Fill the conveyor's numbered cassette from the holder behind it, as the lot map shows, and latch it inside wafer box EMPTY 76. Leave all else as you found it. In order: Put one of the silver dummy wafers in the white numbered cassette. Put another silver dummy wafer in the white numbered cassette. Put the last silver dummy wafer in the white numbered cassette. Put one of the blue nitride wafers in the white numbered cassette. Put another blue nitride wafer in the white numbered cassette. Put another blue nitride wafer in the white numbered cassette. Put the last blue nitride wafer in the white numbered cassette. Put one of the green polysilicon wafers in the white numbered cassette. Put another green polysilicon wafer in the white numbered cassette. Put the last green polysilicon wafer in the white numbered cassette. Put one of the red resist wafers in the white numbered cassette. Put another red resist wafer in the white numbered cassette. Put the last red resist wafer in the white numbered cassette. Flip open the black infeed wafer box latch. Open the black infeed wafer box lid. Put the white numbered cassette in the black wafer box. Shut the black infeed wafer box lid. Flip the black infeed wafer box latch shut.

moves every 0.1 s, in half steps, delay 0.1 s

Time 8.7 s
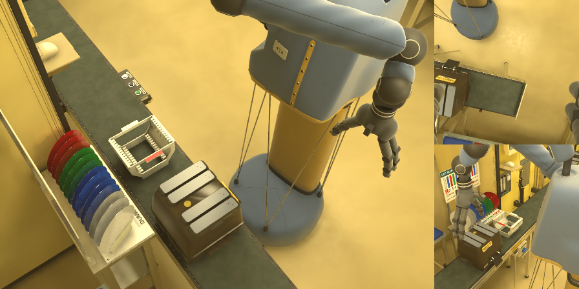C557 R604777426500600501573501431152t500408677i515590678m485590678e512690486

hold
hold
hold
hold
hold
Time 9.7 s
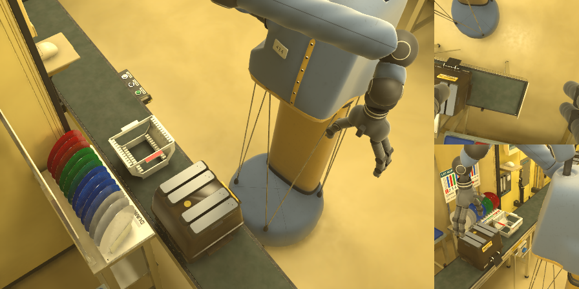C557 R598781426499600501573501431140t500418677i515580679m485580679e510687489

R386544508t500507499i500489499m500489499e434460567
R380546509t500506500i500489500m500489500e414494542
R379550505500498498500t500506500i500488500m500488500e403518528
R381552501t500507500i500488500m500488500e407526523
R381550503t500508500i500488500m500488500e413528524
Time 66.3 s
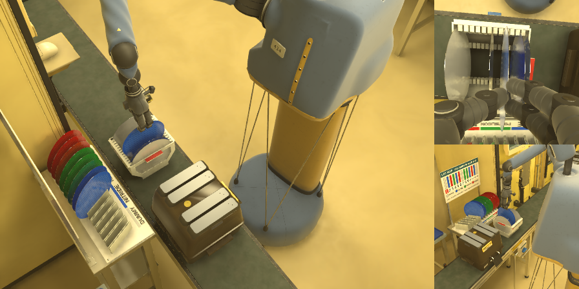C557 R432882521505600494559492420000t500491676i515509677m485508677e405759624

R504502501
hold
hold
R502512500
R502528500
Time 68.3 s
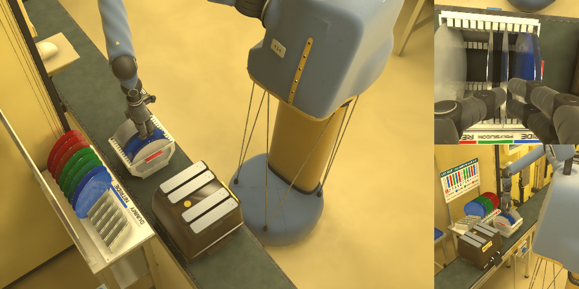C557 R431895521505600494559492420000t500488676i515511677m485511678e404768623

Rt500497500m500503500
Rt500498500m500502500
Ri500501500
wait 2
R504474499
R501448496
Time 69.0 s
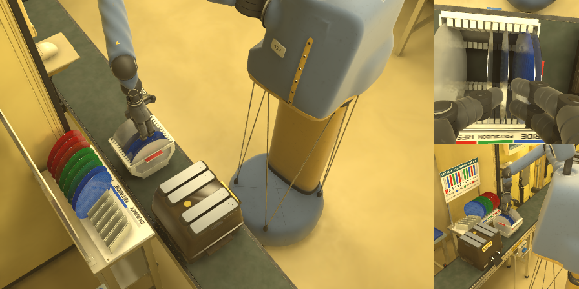C557 R431895521505600494559492420007t500484676i515514678m485514677e404768623

R490424477500496500500t500499500
R474412454500492500500e500458476
R455416424502490502500e494448440
R441424400502488502500e492452414
R433438387502486502500e492460402
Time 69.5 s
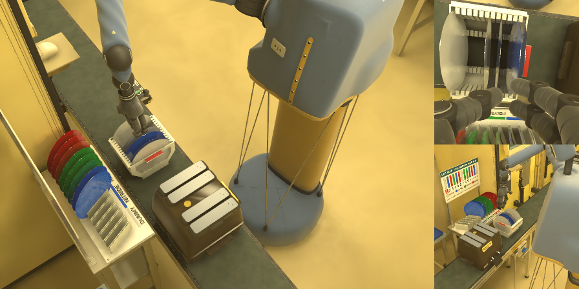C557 R425877512505600494563492423008t500483676i515514678m485514677e404759618

R429448386500484502500e496466397
R429460384500480502500e497474393
R428474382500478502500e501482380
R428490378501478504500e504492376
R428502380499478504500e510498373
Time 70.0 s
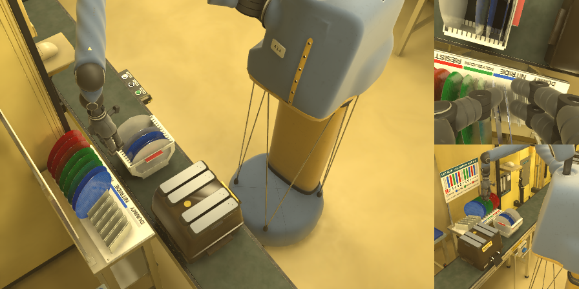C557 R406865481506600496575493434008t500483676i515514678m485514677e403749588

R439508396499480504500e512504389
R450514419499484504500e512512409
R470530454499490504500e506522438
R489546484e499530470
R500546498
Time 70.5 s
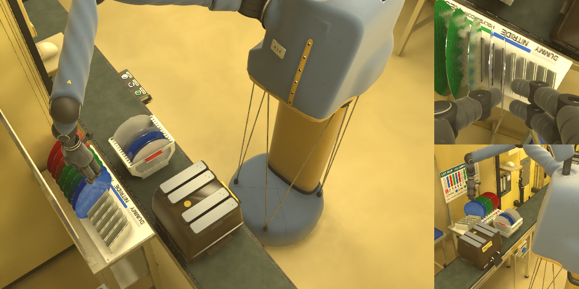C557 R390869456506600498584494447008t500483676i515514678m485514677e406750561

R504532501
R510522498
R513512494
R512506496
R506500499
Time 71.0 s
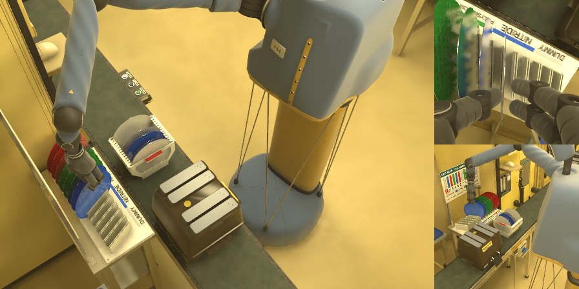C557 R391878455505600497585495447008t500483676i515514678m485514677e405755559

hold
hold
hold
hold
Rt500501500i500499500
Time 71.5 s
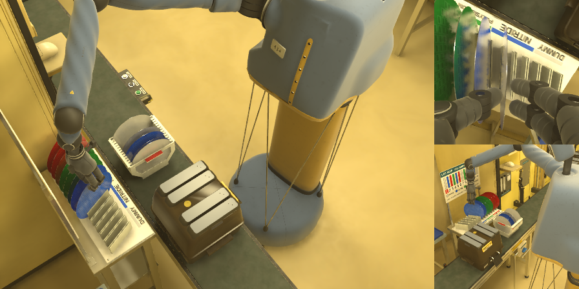C557 R391878455505600497585495447008t500483676i515514678m485514677e405755559

Rt500504500i500496500m500496500
hold
Rt500504500i500496500
Rt500504500i500496500m500496500
Rt500504500i500496500
Rt500499500i500499500m500499500
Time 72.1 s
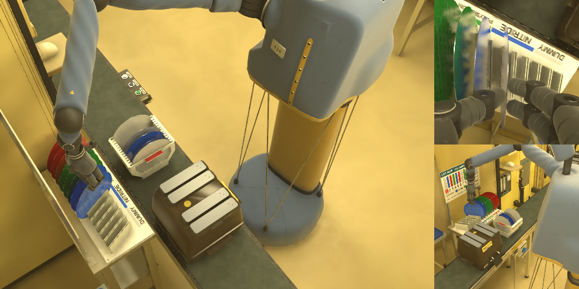C557 R391878455505600497585495447000t500489676i515510678m485510678e405755559

Rt500506497i500495498m500496498
Rt500512494i500491496m500491496
R504486501t500517492i500488494m500489495
R504468501t500515493
R502456500498500498500t500515493i500488495m500489495
R502456500m500488495
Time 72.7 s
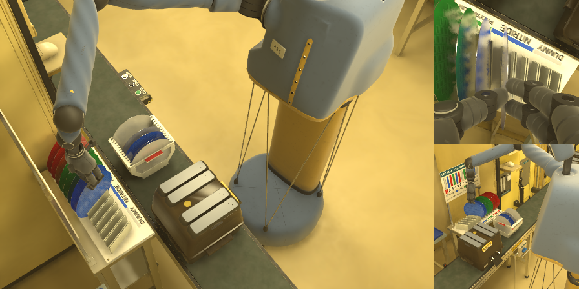C557 R391876455505600497585495447000t500491676i515508677m485509677e405754560

R504468501500500498500
hold
hold
hold
R502496500
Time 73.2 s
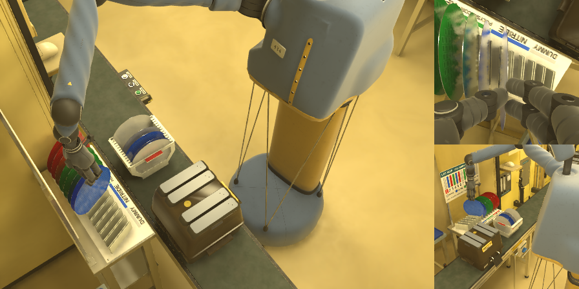C557 R391870455506600496585493447000t500491676i515508678m485508677e405751562

R504490499
R506472501e504488497
R513450506500502498500e504478510
R531428519500506498500e501470532
R554422536500508498500e499470547
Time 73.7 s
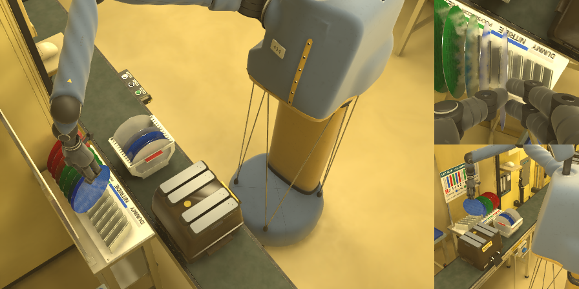C557 R392865456506600496584492447000t500491676i515508678m485508677e406748563

R580424554500512498500e498472563
R592434570500516498500e496478578
R587444589502518500500e496486590
R574456604502518498500e497496604
R551470617502518498500e499506616
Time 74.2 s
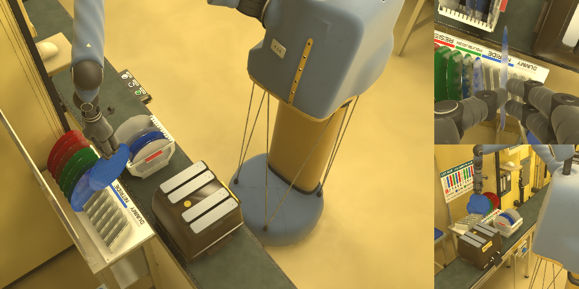C557 R411847471505600494577492437000t500491676i515508678m485508677e405740583

R535480628502516498500e502514625
R524490634504514497500e505524633
R518494637504514497500e512532634
R516492635504514497500e518536637
R515496631502512498500e527534631
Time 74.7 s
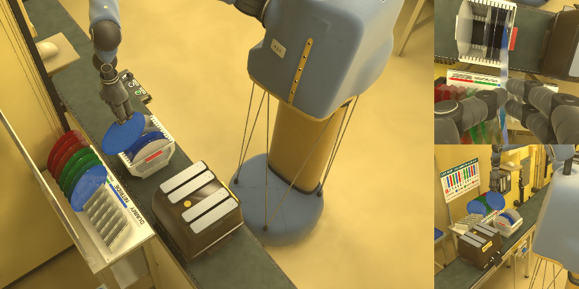C557 R420842505505600493567492426000t500491676i515508678m485508677e407744618

R515510615502510498500e531528615
R513530593504510499500e525532589
R510560561e511544557
R505584532502504500500e503546532
R502594512e498538511
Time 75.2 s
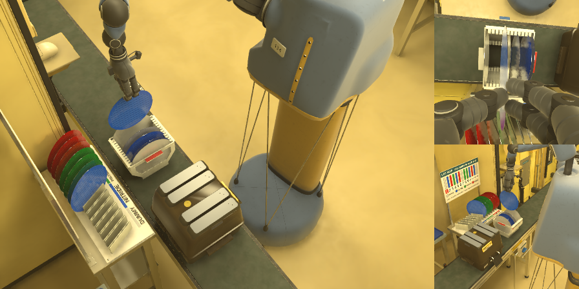C557 R422849532505600493560492420000t500491676i515508678m485508677e413753644

R503590506e496532499
R505570503e496528499
R505546503e497532507
R504522501e499524508
Re501516508
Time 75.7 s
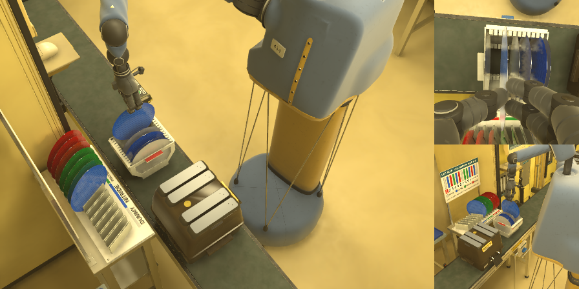C557 R422870534505600494559492420000t500491676i515508678m485508677e411760644

R504496499500500500500
hold
R504496499
hold
R504498501
R502506500
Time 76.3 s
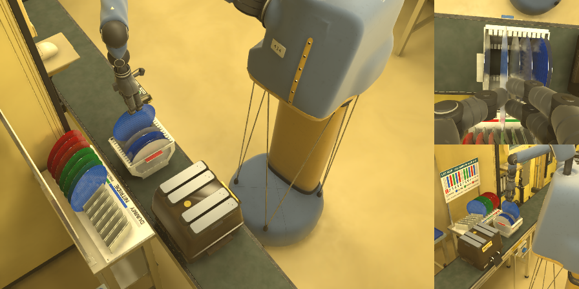C557 R422871534505600494559492420000t500491676i515508678m485508677e411762644

R502516498
R504524497500502500500
R504530499
R504530499
R502528500
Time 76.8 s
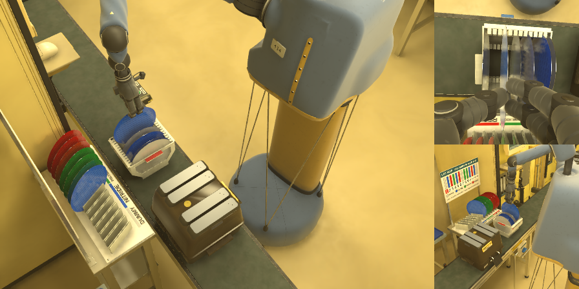C557 R422877534505600494558492419000t500491676i515508678m485508677e410764643

R502528502e499506496
R504524499
R504512499
hold
hold
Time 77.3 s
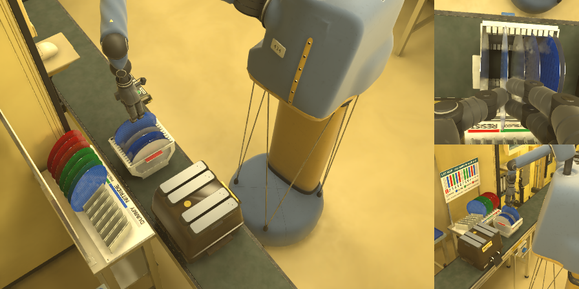C557 R422884534505600494558492419000t500491676i515508678m485508677e410765641

R504498499
R502512500
R502530500
R502542500i500487494
R502544500
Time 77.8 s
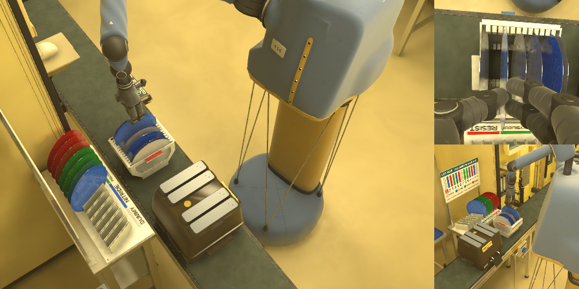C557 R422888534505600494558492419000t500491676i515508678m485508677e409766640

R502540502e499538504
R502530502
R505520503
R504508499
R504502499
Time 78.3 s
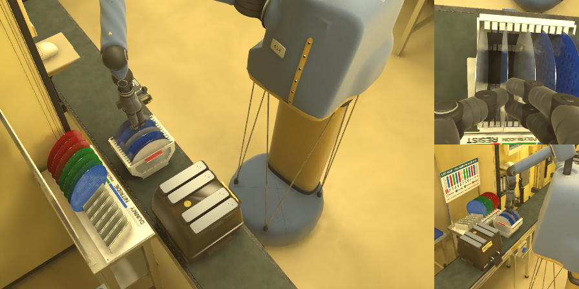C557 R422898534505600494558492419000t500491676i515508678m485508677e408772639

hold
hold
hold
Rt500507497i500493497m500494497
Rt500501500i500499500m500499500
Rt500499500i500502500m500502500
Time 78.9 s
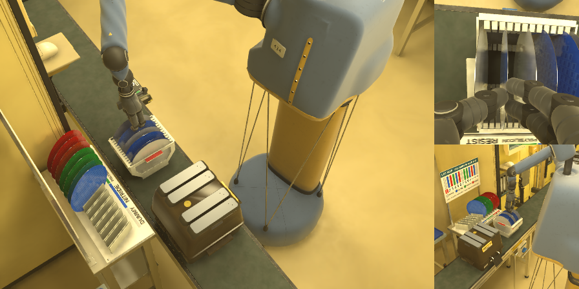C557 R422898534505600494558492419000t500490676i515508678m485509677e408773639

Rt500498500i500503500m500503500
Rt500497499i500504499m500504499
hold
Rt500498500i500503500m500502500
Rt500498501
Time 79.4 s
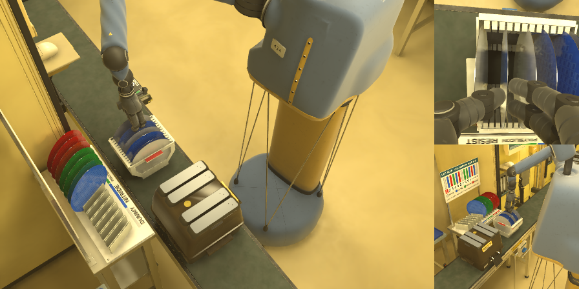C557 R422898534505600494558492419003t500487675i515512677m485513677e408773639

Rt500498501i500502501m500501501
Rm500501501
hold
Rt500499500
hold
R504486499
R502464500
R496436487
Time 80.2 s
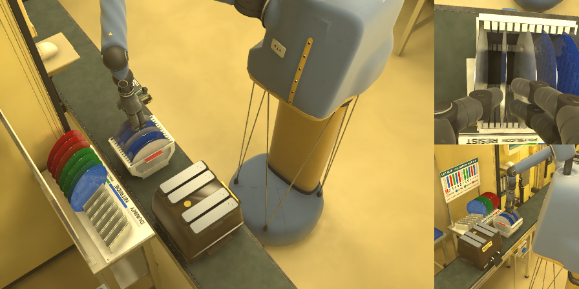C557 R422898534505600494558492419008t500484676i515515678m485515678e408772639

R487414468500496500500e498466486
R474410439502492500500
R459414407502490502500
R450424389502488502500e477450396
R446432381502484502500e480450388
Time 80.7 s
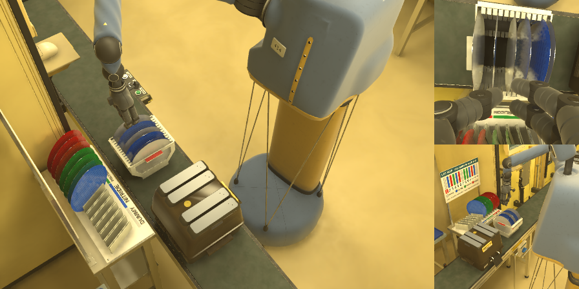C557 R416878522505600494562492422008t500484676i515515678m485515678e406763630

R444442379500482502500e484462387
R444458377500482502500e488466378
R441476376500480502500e493476367
R438490370501478504500e498484361
R441502376501478504500e503496366
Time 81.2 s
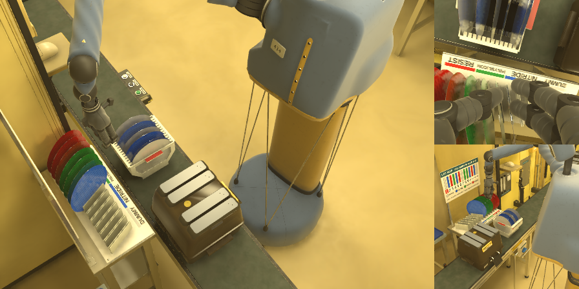C557 R400865489506600496574493433008t500484676i515515678m485515678e402752597

R447506387499478504500e508500373
R460516413499484504500
R476534449499490504500
R491546479
R497540496
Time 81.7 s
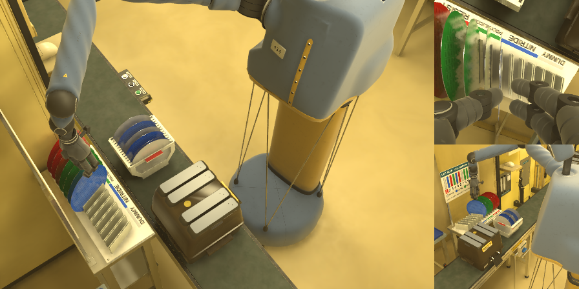C557 R387869463506600498584494446008t500484676i515515678m485515678e404752568

R502532502498500502500
R502522502
R504516499
hold
hold
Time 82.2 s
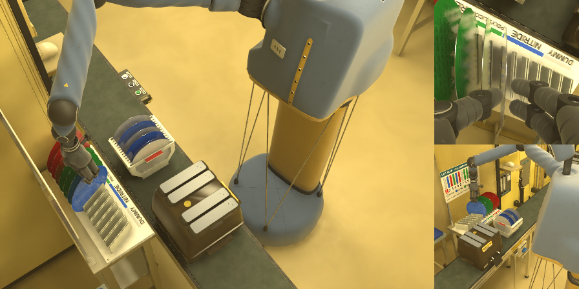C557 R386878462505600497585495447008t500484676i515515678m485515678e403757566

hold
hold
hold
Rt500504500i500496500m500496500
Ri500495500m500495500
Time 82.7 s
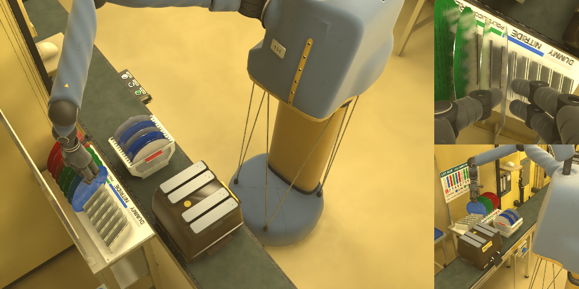C557 R386878462505600497585495447008t500484676i515515678m485515678e403757566

Rt500504500i500495500m500495500
Rt500504500i500494500m500495500
Rt500502500i500499500m500499500
Rt500505498i500495498m500495498
R502494502t500512494i500491495m500491495
R502480500t500516492i500487494m500487494
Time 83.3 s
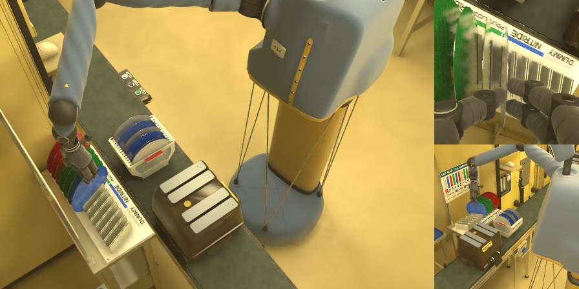C557 R386878462505600497585495447000t500489676i515509678m485509678e403757566

R504464499498500498500
R504456499
R502460502500500498500t500515493e504484497
R502474502
hold
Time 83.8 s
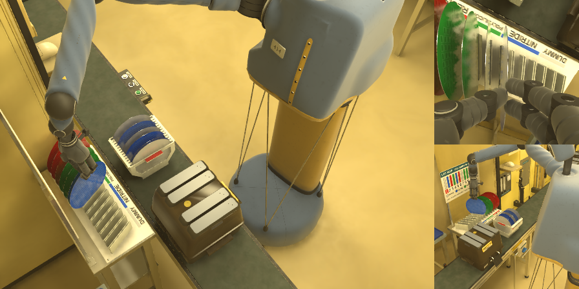C557 R386870462506600496585493447000t500490676i515508678m485508677e404753568

hold
hold
R504476501
R511454504
R529432516498504498500
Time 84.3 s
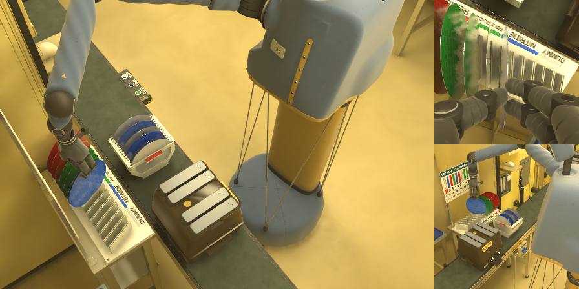C557 R386867462506600496584493447000t500490676i515508678m485508677e404752568

R550422530498508498500e505454544
R568426546500512498500e509442553
R582434556502514498500e507454558
R585446571502516498500e502478575
R579452588502518498500e501492593
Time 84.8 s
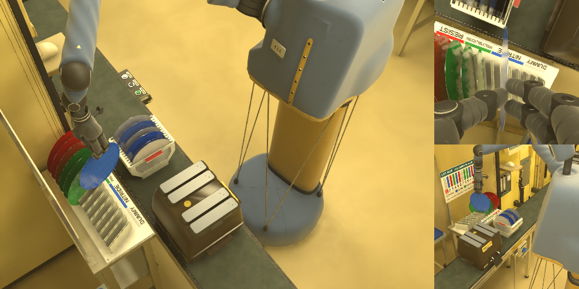C557 R402849473506600494579492439000t500490676i515508678m485508677e405740582

R564464609502518498500e501504609
R546474622502516498500e505512619
R531484631502514498500e509522628
R524490634502514498500e515530631
R522492634504514497500
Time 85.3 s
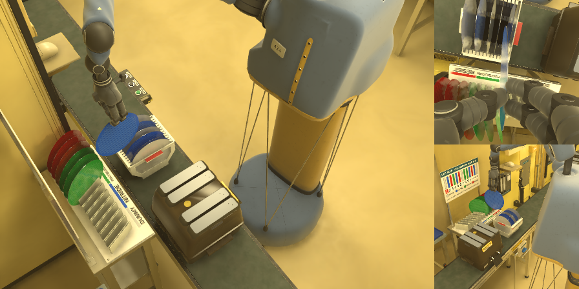C557 R414842504505600493569492428000t500490676i515508678m485508677e407741613

R519494633504514497500
R518506621502512498500
R517522607502512500500e531548606
R512548575504508499500e522538571
R509574541e508540537
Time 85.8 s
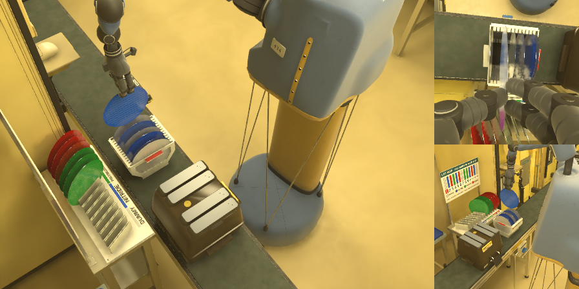C557 R418845535504600492560491420000t500490676i515508678m485508677e414753646

R505592517e498540514
R503594506502502500500e495534507
R502578502e496530501
R504556501e497530507
R505530503
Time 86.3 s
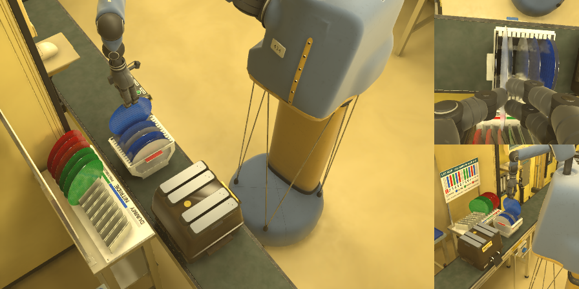C557 R418868539505600495559492420000t500490676i515508678m485508677e414761649

hold
R504498499
hold
hold
hold
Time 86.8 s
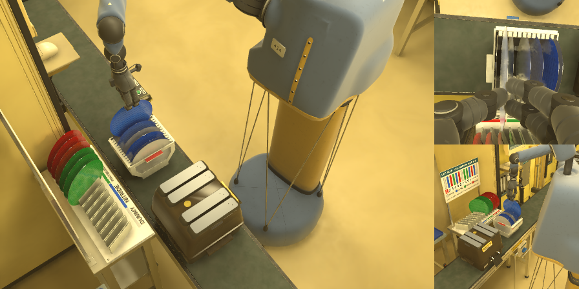C557 R419871539505600494559492420000t500490676i515508678m485508677e413763649

R502506500
R502516500
R504524499
R504528499
R504530499
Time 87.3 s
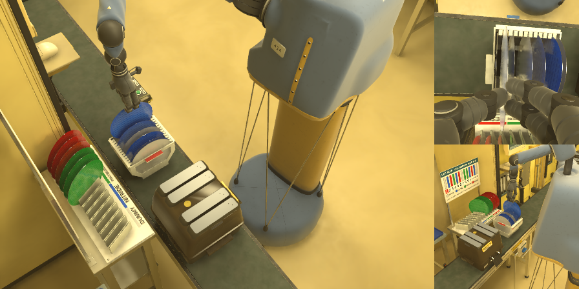C557 R419876539505600494559492420000t500490676i515508678m485508677e413764648

R504530499
R504528499
R504524501
R504514501
hold
